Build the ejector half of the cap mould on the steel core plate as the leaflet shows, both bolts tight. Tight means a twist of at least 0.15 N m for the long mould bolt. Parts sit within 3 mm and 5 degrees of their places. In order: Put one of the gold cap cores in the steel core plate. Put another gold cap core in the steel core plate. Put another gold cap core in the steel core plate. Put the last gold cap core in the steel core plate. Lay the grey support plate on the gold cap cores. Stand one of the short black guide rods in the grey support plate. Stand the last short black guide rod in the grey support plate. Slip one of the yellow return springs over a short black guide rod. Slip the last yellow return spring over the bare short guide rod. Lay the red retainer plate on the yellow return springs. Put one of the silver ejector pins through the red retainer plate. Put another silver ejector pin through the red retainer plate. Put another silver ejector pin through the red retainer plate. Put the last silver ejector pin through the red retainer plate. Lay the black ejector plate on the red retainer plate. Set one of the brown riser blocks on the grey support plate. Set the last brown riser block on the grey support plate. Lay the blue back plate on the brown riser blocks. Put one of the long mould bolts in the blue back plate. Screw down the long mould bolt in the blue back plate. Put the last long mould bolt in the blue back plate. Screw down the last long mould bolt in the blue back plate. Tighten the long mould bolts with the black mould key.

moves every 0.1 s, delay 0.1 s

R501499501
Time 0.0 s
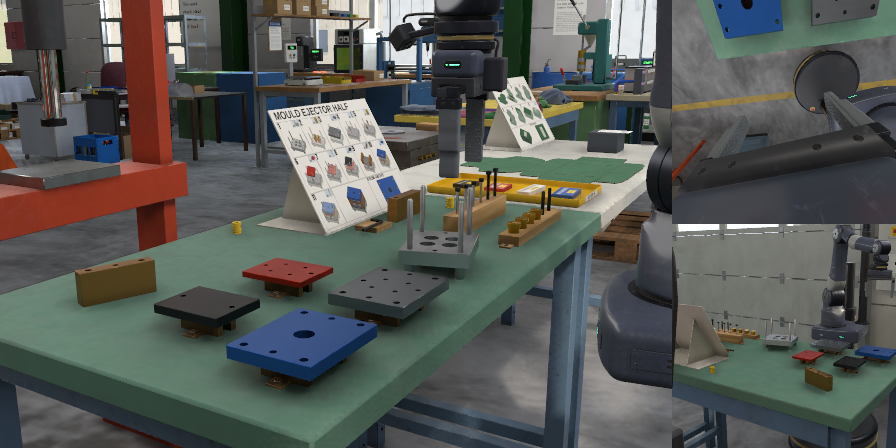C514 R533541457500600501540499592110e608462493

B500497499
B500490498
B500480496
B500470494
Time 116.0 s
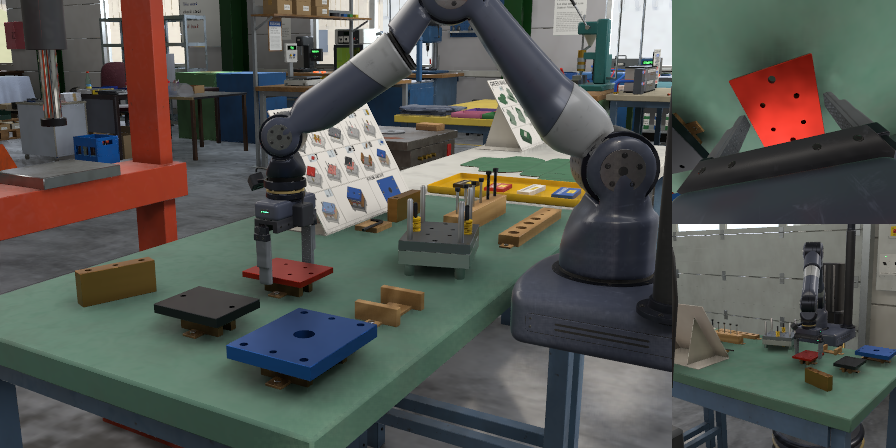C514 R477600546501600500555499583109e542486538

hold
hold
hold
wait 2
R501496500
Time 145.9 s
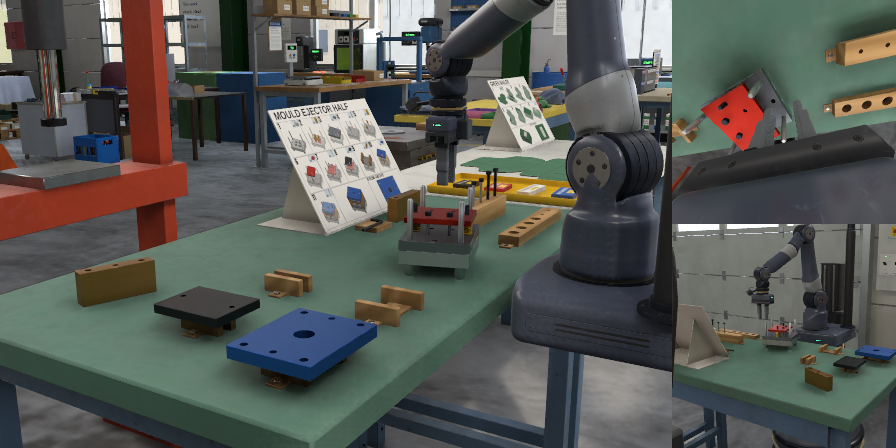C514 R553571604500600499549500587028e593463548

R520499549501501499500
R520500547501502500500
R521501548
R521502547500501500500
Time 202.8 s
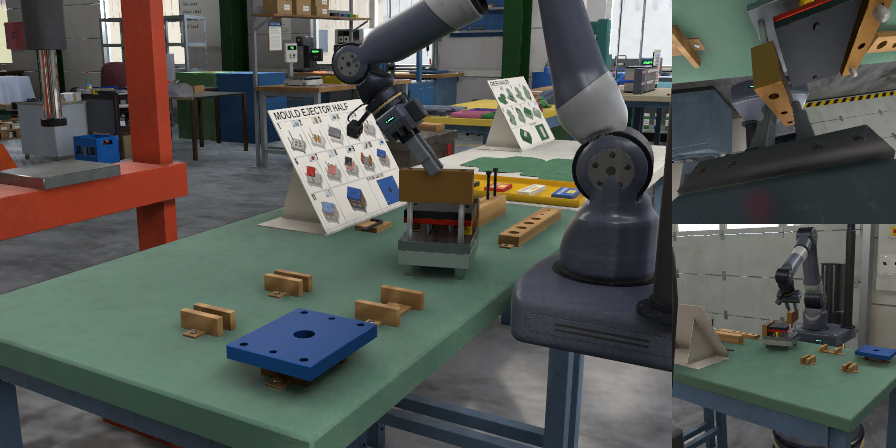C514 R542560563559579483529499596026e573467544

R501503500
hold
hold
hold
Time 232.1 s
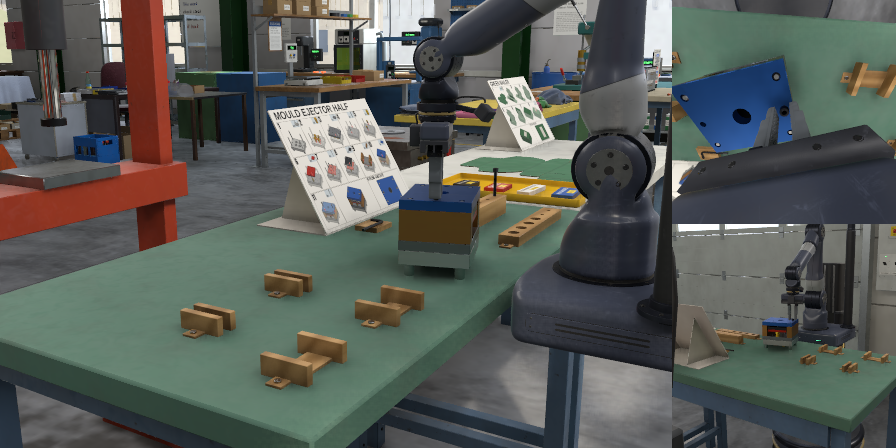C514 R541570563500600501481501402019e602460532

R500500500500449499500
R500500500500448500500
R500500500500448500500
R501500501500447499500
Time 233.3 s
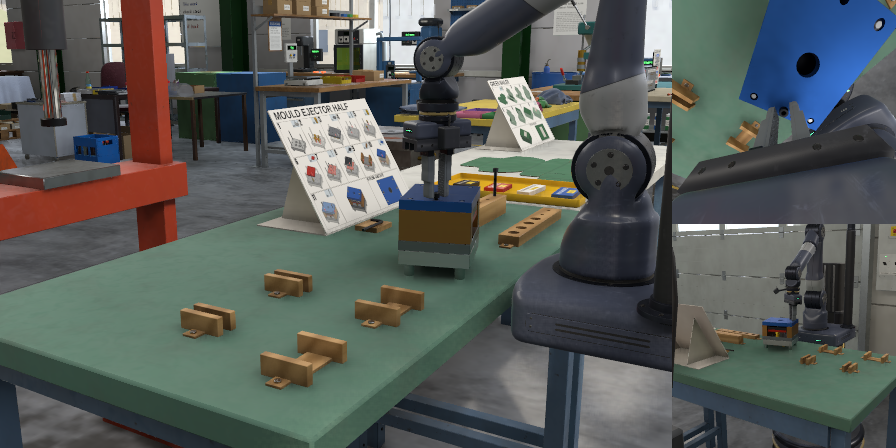C514 R541570563501600501585499552019e602460532

R501500500500448499500
R501500500500447499500
R500500501500448500500
R500499501500448500500
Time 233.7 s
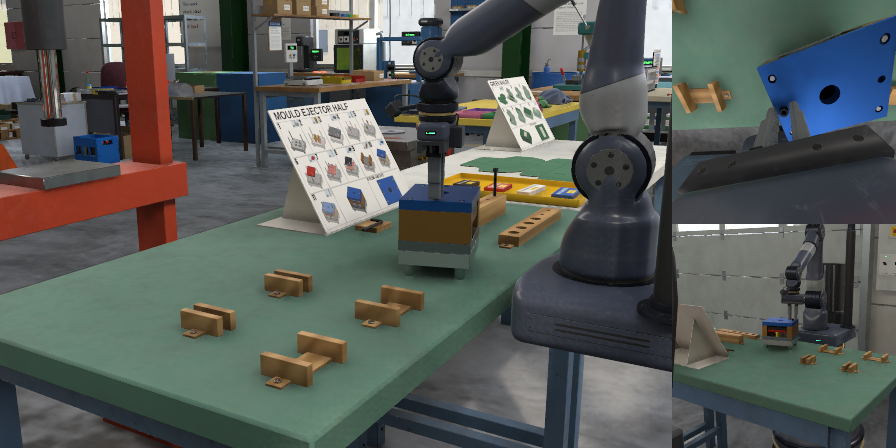C514 R541570563501600502523498597019e602460532

R501499500500449499500
R501500500500448499500
R500500501500448499500
R500500501500448499500
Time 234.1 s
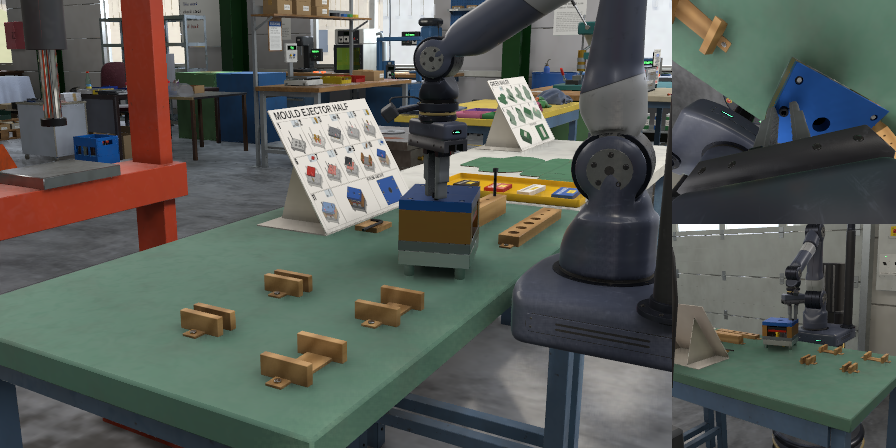C514 R541570563501600502448499585019e602460531

R500500500500448499500
R500500500500447500500
R501500500500447500500
R501500500500447499500
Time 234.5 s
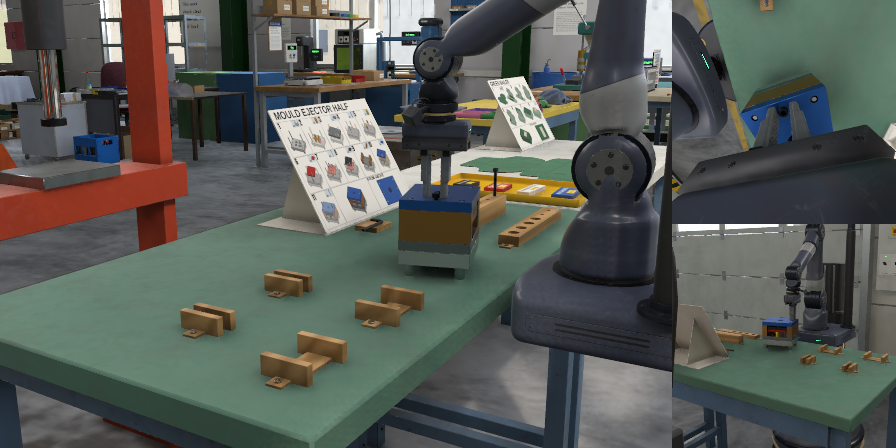C514 R541570563500600502403500523019e602460532

R500500500500449499500
R500500501500449499500
R501499501500447499500
R501499500499451499500
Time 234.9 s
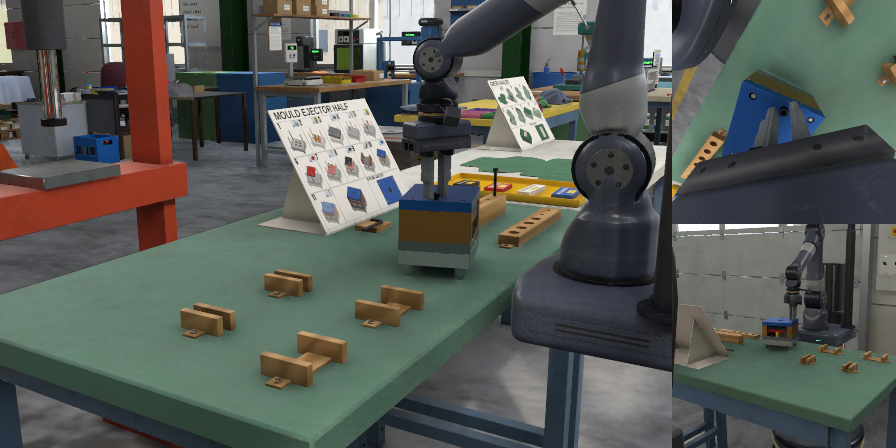C514 R541570563501600502414502448019e602460532

R500500500499470500500
R500500501500489500500
R500500500500498500500
R500500500500500500481
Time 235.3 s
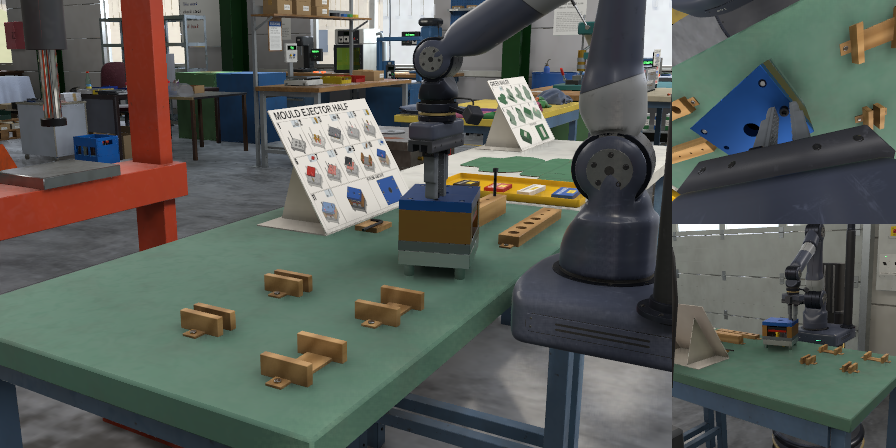C514 R541570563501600502439502421019e602460532

hold
hold
hold
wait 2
R501500500500522501500
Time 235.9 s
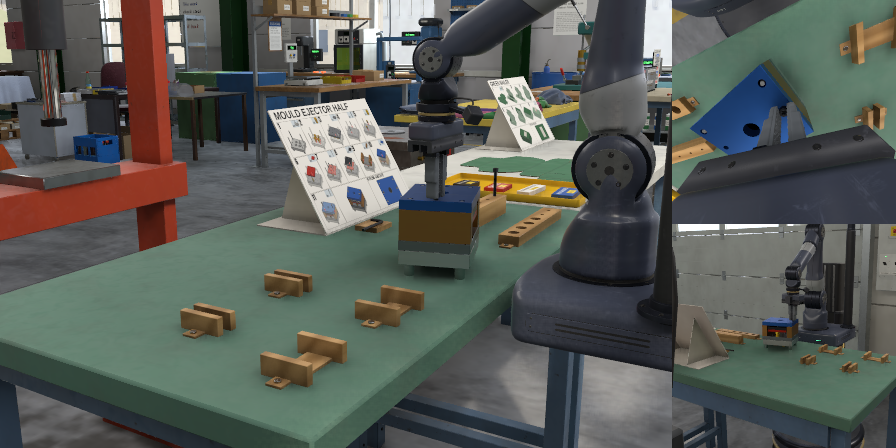C514 R541570563501600502439502421012e601460532

R501500500500543501500
R501500500500551501500
R501499500500552501500
R500499500500553501500
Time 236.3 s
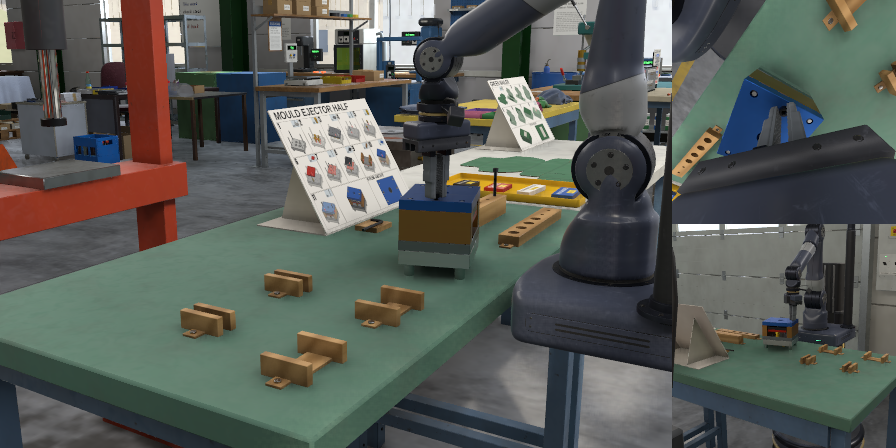C514 R541570563501600502408501460012e602460532

R500499500500552501500
R500499500500553501500
R500499500500553501500
R500499500500552501500
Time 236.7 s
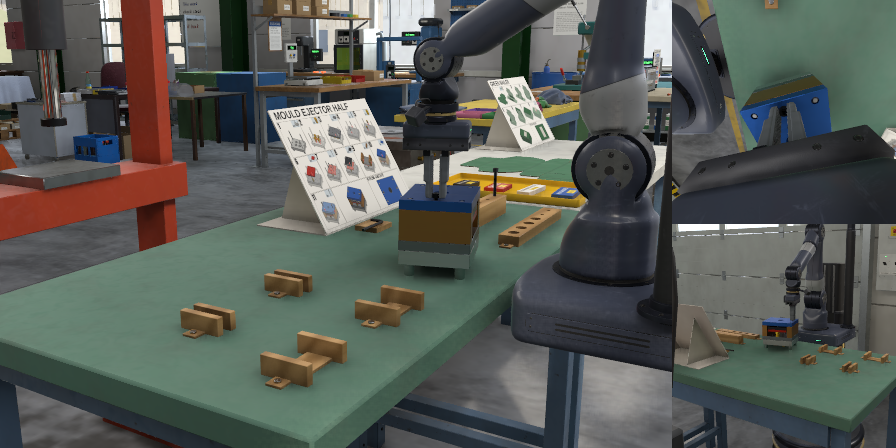C514 R541570563501600502407500538012e602460532

R500499500500552501500
R500499500500552501500
R500499500500552501500
R499499500500552501500
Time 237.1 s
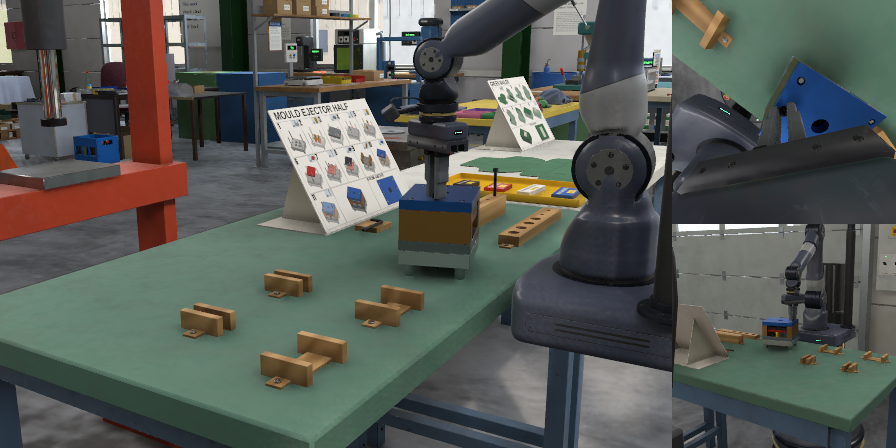C514 R541570563501600502461499592012e602460532

R499499501500553501500
R499499501501552501500
R499499501501552501500
R499499501501553502500
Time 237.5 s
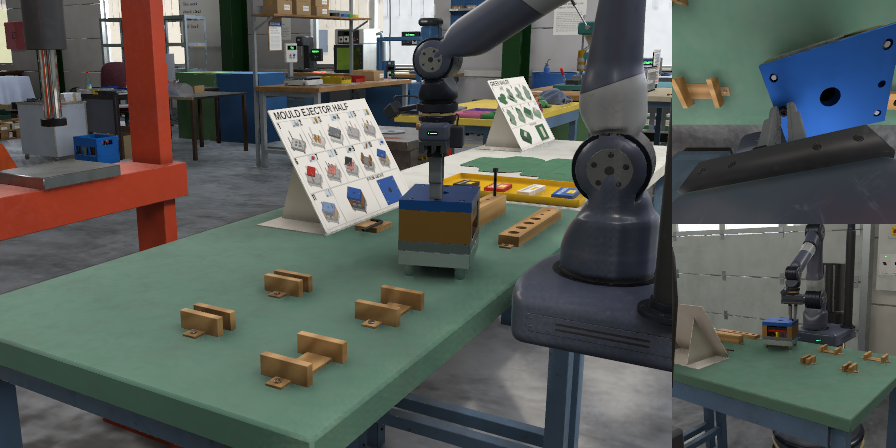C514 R541570563501600501536498593012e601460532

R500499501501553502500
R500499501500551501500
R500499501500552501500
R500499501500552501500
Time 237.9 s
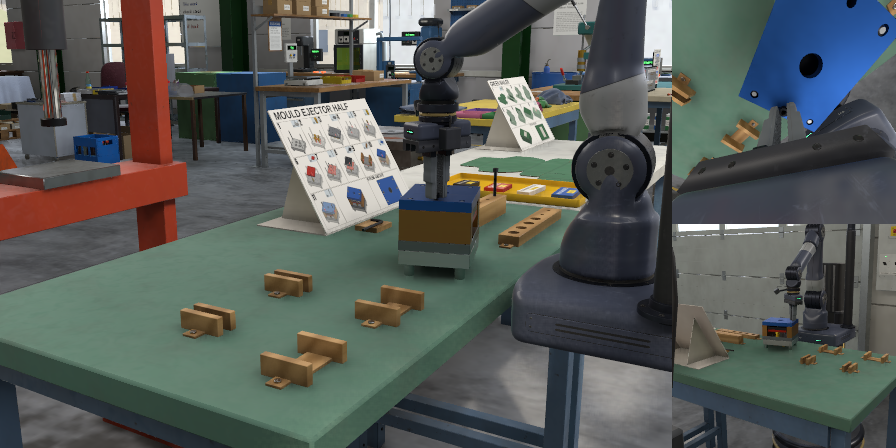C514 R541570563501600501592499540012e602460532

R500499501501552501500
R500499501501553501500
R500499501501553501500
R500499501500553501500
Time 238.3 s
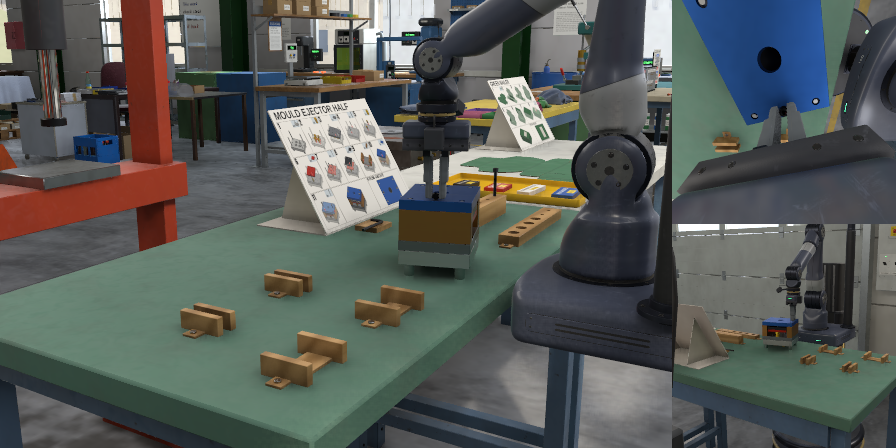C514 R541570563501600502593500464012e601460532

R500499501500552501500
R501499501501553501500
R501499501501553501500
R501499501501552501500
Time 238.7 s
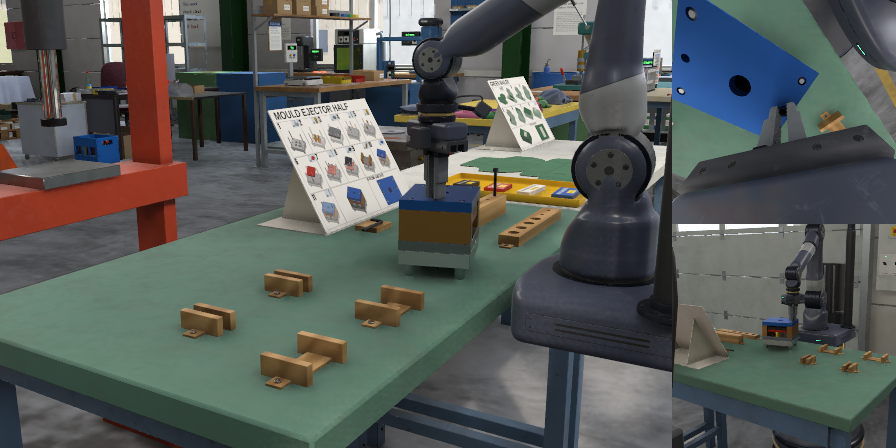C514 R541570563501600501541501409012e601460532

R501499501500549501515
R501499501500531501507
hold
hold
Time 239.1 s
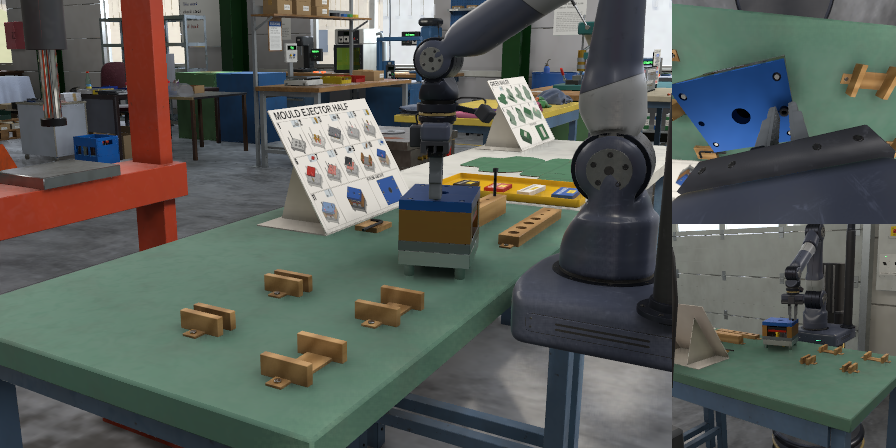C514 R541570563500600501477501403020e602460532

R500500500500496499500
R500499500500478499500
R500499500500459500500
R501500500500450500500
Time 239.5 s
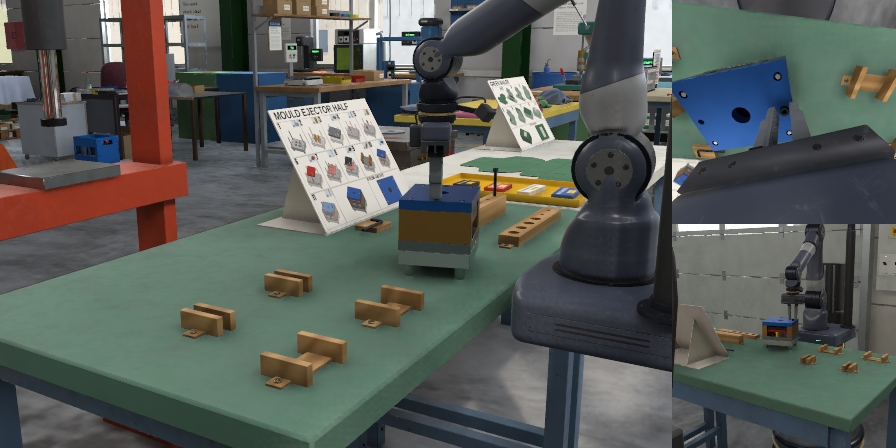C514 R541570563501600501489501401019e602460532

R501500500500449499500
R500500500500448499500
R500499501500447499500
R501500501500448500500
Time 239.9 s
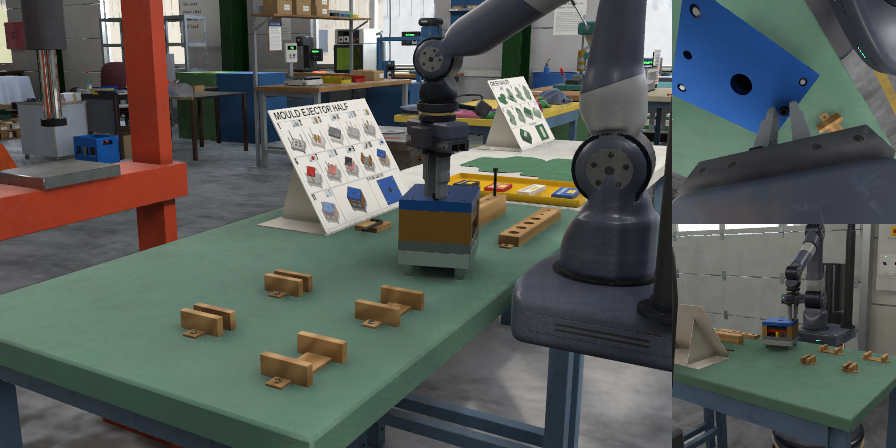C514 R541570563501600502561501421019e602460532

R501500500500448500500
R500500500500447499500
R500499500500447499500
R500499501499447499500
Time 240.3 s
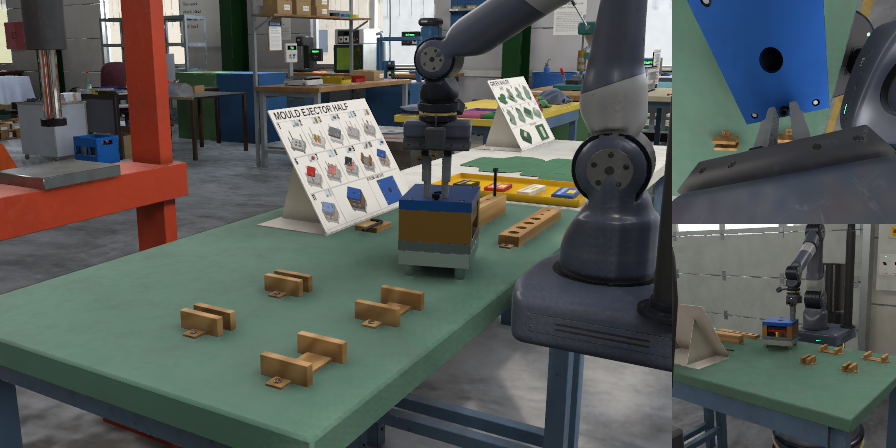C514 R541570563500600502599500486019e602460531

R501500501500447499500
R500500500500448499500
R500499500500448499500
R501499501500449499500
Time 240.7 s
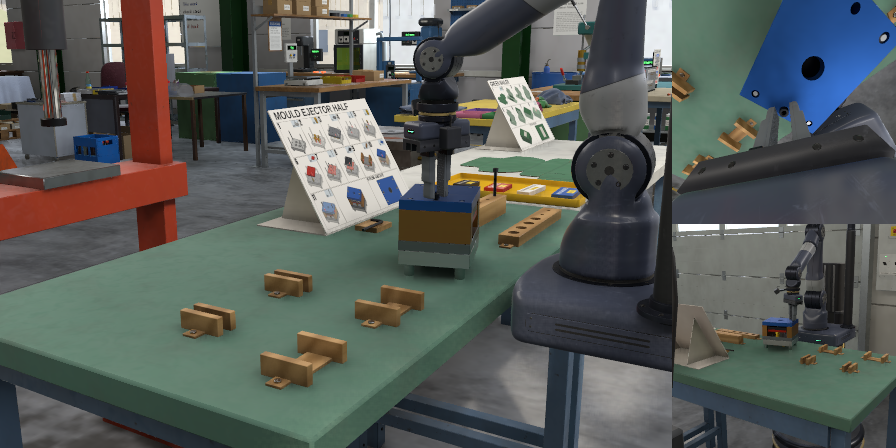C514 R541570563501600502579498561019e602460532

R501500500500448500500
R500500500499447500500
R500500500500447499500
R501500501500449499500
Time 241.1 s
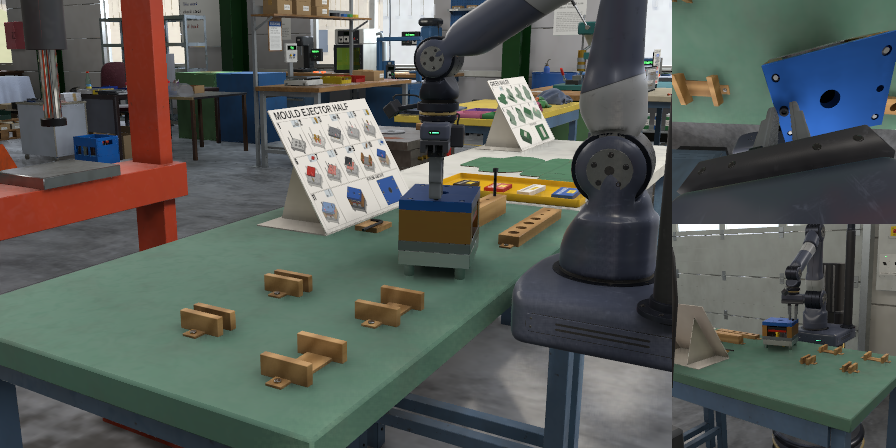C514 R541570563500600501513499599019e602460531

R501500500500447499500
R500499500500447499500
R500499500500448499500
R500500501500447500500
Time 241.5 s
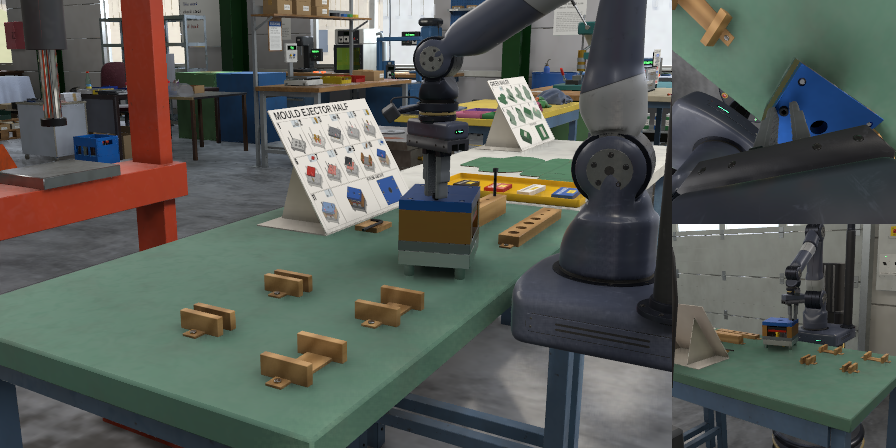C514 R541570563501600502440499580019e602460532

R501500501500448500500
R501500500500447499500
R500499500500448499500
R500499501500448499500
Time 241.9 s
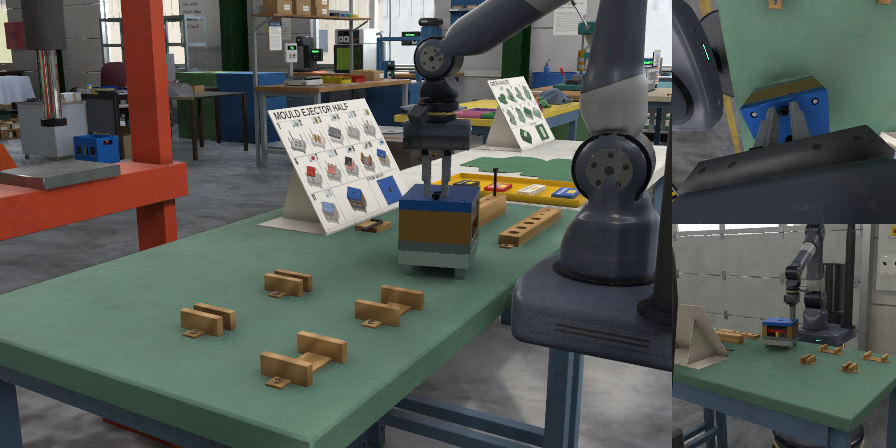C514 R541570563501600502401500514019e602460531

R501500501500448500500
R501500500500449500500
R500500500500451499500
R500500500500470499500
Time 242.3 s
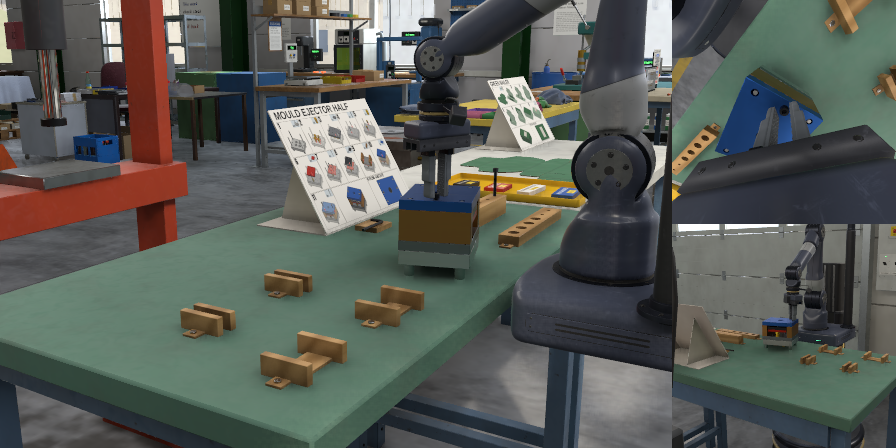C514 R541570563500600502420501440019e602460531

R500500500500490500500
hold
R501499501500500500481
hold
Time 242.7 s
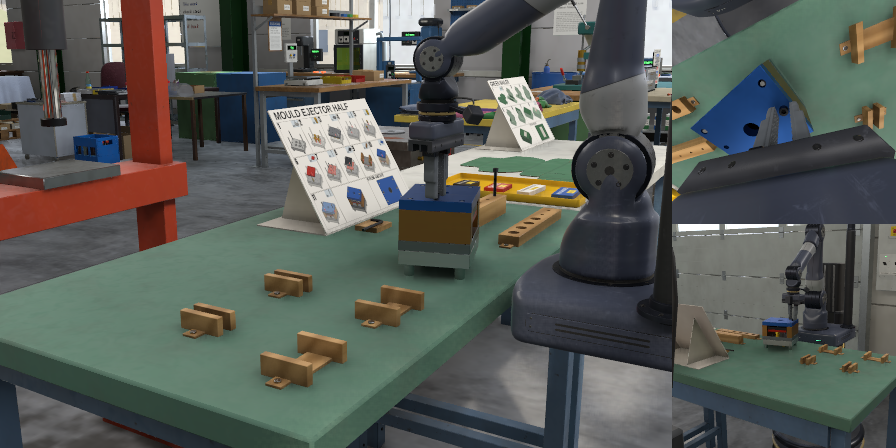C514 R541570563501600502439502421019e602460531

hold
hold
hold
hold
R500500500500522500500
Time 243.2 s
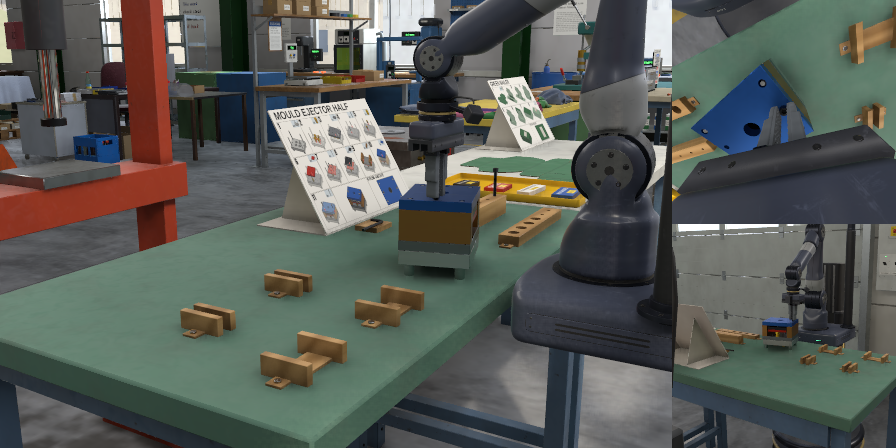C514 R541570563501600502439502421012e602460531

R500500500500543501500
R500500500500551501500
R500500501500553501500
R500500500500552501500
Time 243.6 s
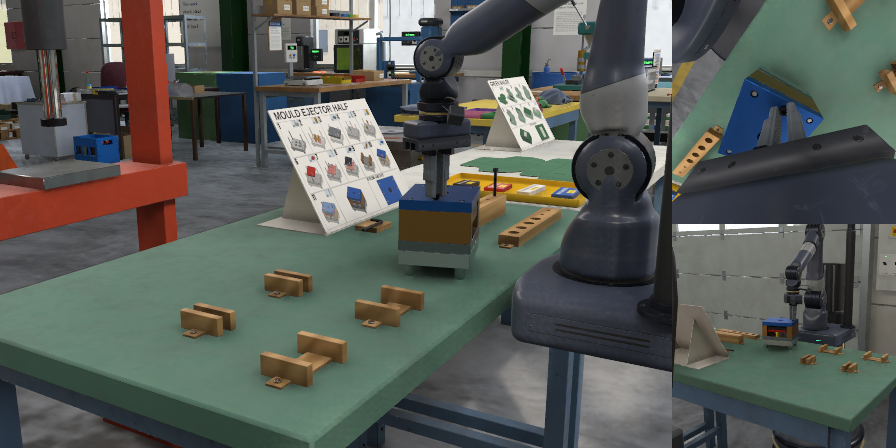C514 R541570563500600502408501461012e602460531

R500500500500552501500
R500500500500552501500
R500500500500552501500
R500500500500552501500
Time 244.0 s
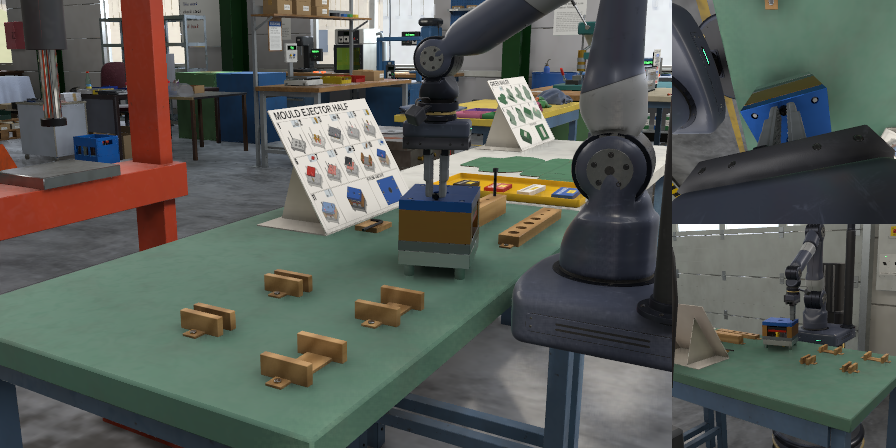C514 R541570563501600502407500537012e602460531

R500500500500551501500
R500500500500551501500
R500500501500552501500
R500500501500553501500
